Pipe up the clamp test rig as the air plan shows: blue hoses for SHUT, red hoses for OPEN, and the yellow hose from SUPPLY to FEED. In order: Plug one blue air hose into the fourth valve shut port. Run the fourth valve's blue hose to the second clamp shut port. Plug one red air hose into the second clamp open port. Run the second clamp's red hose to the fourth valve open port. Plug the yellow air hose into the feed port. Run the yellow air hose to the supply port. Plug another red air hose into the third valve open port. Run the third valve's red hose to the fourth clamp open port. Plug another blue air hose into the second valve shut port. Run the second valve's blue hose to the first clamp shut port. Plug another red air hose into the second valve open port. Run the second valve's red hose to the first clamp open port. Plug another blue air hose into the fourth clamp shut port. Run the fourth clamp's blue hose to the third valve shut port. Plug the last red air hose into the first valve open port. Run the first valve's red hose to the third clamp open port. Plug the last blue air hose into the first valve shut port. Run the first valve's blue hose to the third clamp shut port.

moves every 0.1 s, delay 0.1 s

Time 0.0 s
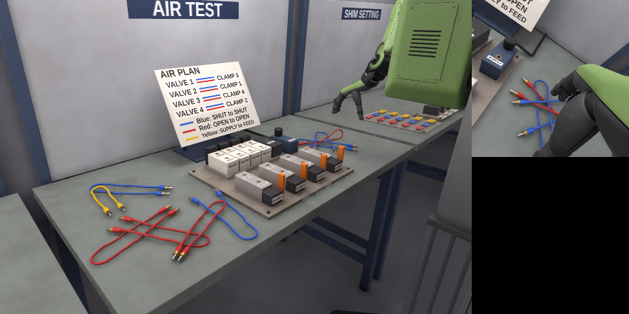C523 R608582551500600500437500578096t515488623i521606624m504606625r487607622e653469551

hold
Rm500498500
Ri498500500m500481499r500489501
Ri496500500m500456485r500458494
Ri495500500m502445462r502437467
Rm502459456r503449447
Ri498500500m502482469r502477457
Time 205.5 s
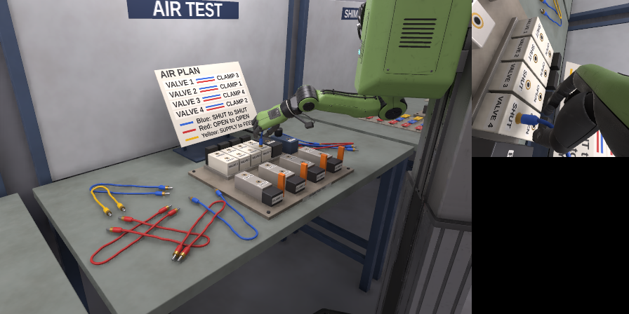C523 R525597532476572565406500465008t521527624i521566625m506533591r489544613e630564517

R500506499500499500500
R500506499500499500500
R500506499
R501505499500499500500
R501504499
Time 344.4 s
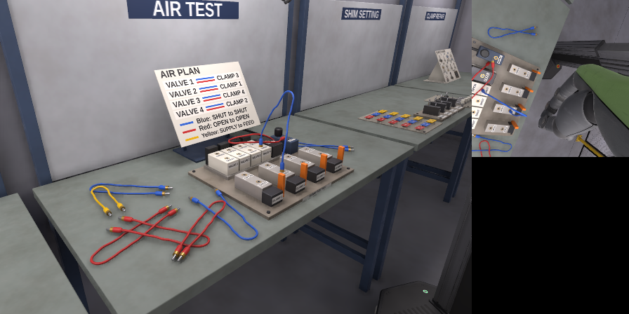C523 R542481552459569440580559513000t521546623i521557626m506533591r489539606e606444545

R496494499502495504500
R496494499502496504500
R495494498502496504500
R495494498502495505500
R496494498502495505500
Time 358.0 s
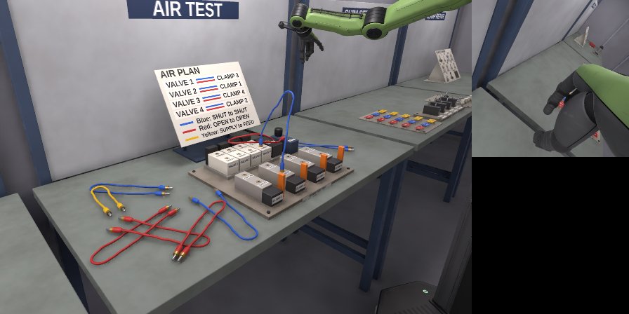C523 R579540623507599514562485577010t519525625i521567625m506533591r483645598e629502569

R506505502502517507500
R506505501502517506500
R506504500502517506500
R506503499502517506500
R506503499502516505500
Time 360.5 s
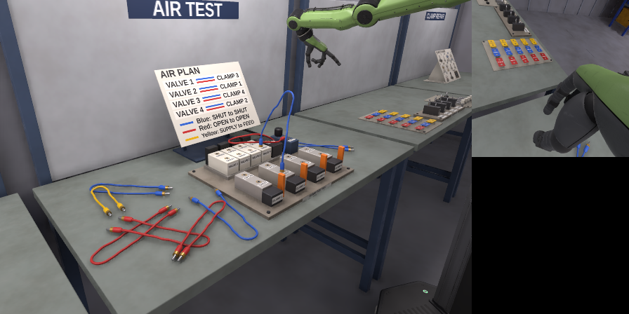C523 R589546622500597526600503491010t519525625i521567625m506533591r483645598e619491564

B507500509
B514500519
B521501529
R495501497 B528501539
R495501496 B535501546
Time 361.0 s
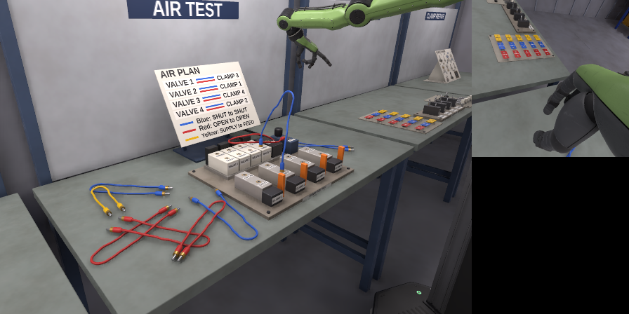C523 R573545612498597526600503498010t519526625i521567625m506533591r483645598e609491558

B541502554
B546503562
R499499498 B550503567
R499499497 B554504570
B557504575
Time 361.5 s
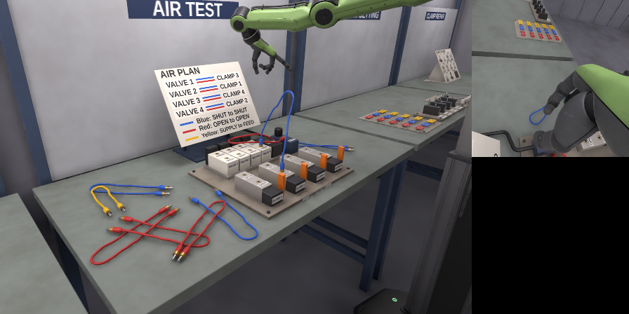C523 R522546568492597524598503520010t519526625i521567625m506533591r483645598e571491526

B559504577
R500499498 B560504578
B560505580
B559505579
B557504575
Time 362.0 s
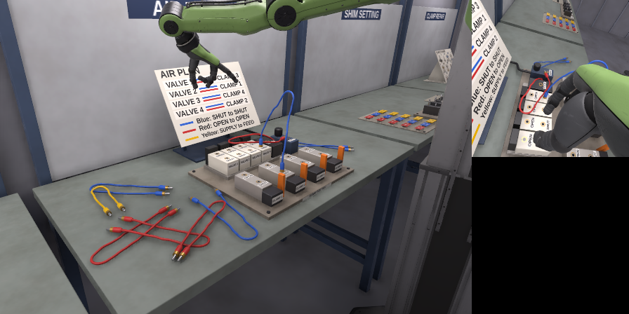C523 R471546494485597521587503549010t519525625i521567625m506533591r483645598e532491470

B554504570
B551504567
B547503561
B542503553
R501499502 B536502547
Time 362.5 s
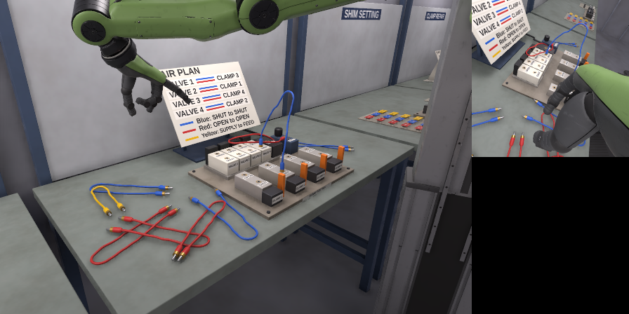C523 R448546421480597517572503569010t519525625i521567625m506533591r483645598e512491412

B529502538
B522502529
R501499504 B515501519
B508501509
R500499505 B503501502
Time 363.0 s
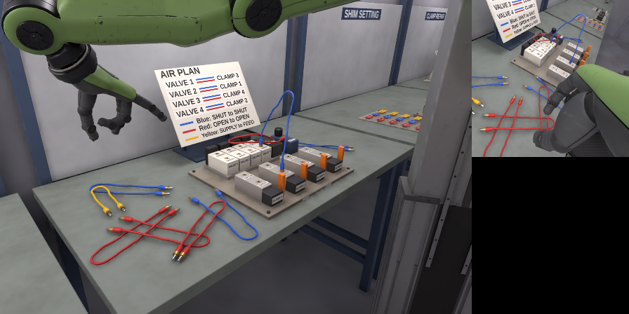C523 R443546387479597515563502577010t519525625i521567625m506533591r483645598e508491381

B502501496
B505501489
R500500498 B508501481
B511501472
R499501499 B514501465
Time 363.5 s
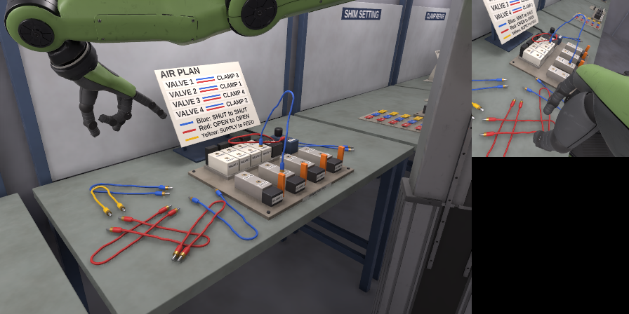C523 R442545393479597515566503575010t519525625i521567625m506533591r483645598e506491382

R499500502 B517500457
B520500449
B522500443
R500500500 B524499436
B526499429
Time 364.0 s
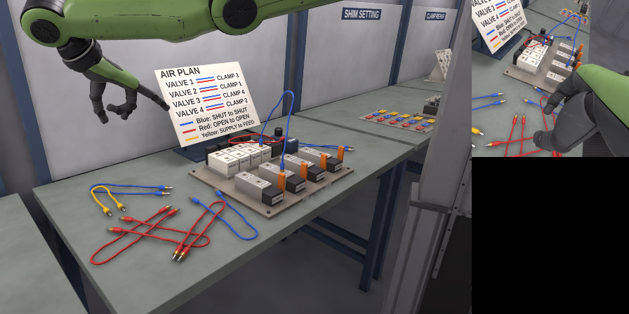C523 R439546414482597518577503563010t519525625i521567625m506533591r483645598e501491392

B528498425
B530498420
R500500501 B532497417
B533497414
B534497412
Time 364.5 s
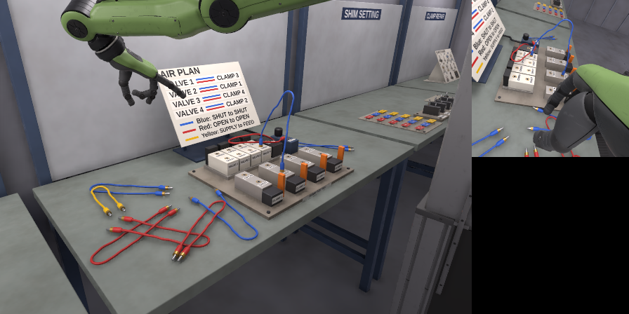C523 R443545451487597522592503540010t519526625i521567625m506533591r483645598e497491412

B534496412
B535496411
R501500501 B536496412
B536496413
B536496413
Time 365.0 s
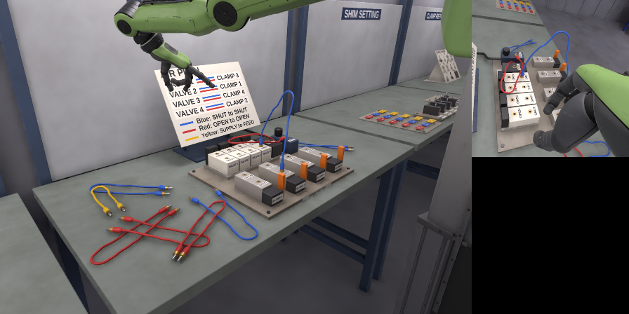C523 R461546492495597525600503509010t519525625i521567625m506533591r483645598e500491438

B535496416
B534496419
B533496422
R500500500 B532496425
B531497429
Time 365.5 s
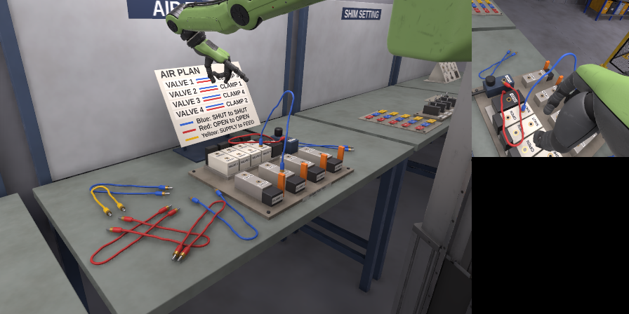C523 R490546525503597525597503477010t519526625i521567625m506533591r483645598e510491462

B529497434
B527497438
B526497442
B523498448
B521498453
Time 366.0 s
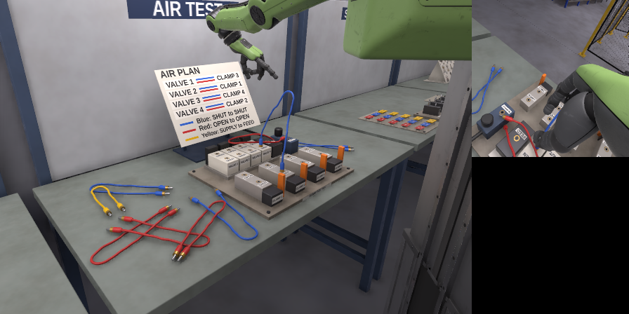C523 R519546543510597524589503454010t519526625i521567625m506533591r483645598e523491477

R499499499 B518498458
R499499499 B516498463
B513498469
B510498475
B507498482
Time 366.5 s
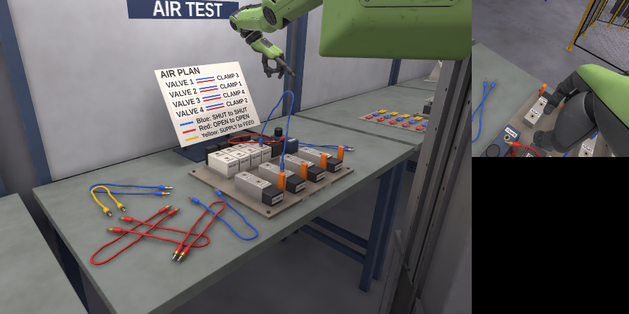C523 R537546550513597522581503441010t519526625i521567625m506533591r483645598e532491485

R499499499 B504499489
hold
hold
R500500499
hold
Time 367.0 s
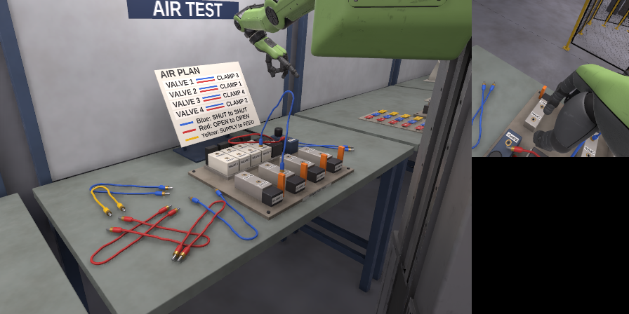C523 R539545551513597522580503440010t519525625i521567625m506533591r483645598e534491486

hold
hold
hold
hold
B500500500
R500503500e500504500
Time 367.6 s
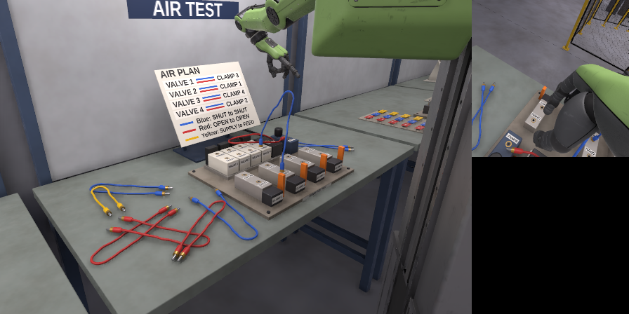C523 R540546551514597522579503439010t519526625i521567625m506533591r483645598e535491486

R500510500e500510500
R500516500e500516500
R499521500e499520500
R499526500e499522499
R500526500e499522500
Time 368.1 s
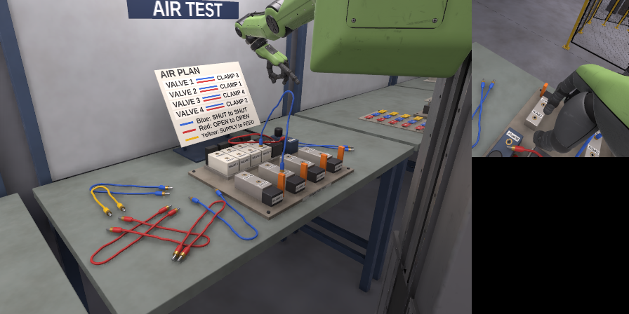C523 R540552551513597522579503439010t519526625i521567625m506533591r483645598e534498486

R500523500e500522500
R500522500e500522500
R500521500e500522500
R500521500e500521500
R500521500e500521500
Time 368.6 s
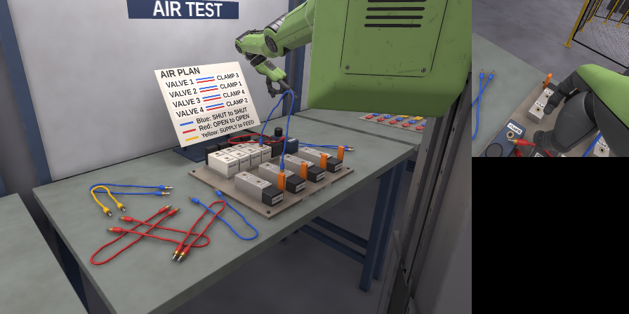C523 R540566551513597522580503439010t519526625i521567625m506533591r483645598e534510486

R500522500e500521500
R500521500e500521500
R499519500e500521500
R499516500e501521500
R500511500e501516501
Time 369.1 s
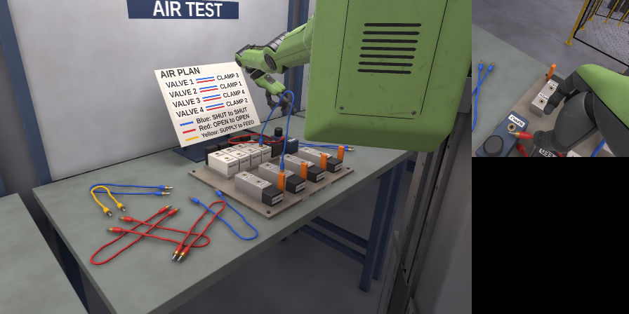C523 R540578551513597522580503439010t519526625i521567625m506533591r483645598e534522486

hold
hold
hold
hold
hold
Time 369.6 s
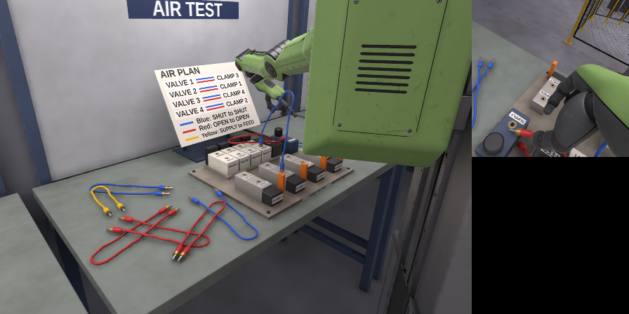C523 R540580551514597522579503439010t519525625i521567625m506533591r483645598e535526486

R500503501501499499500
R501507501502498497500
R502511501503497496500
R502513502504496495500
R503517502505494494500
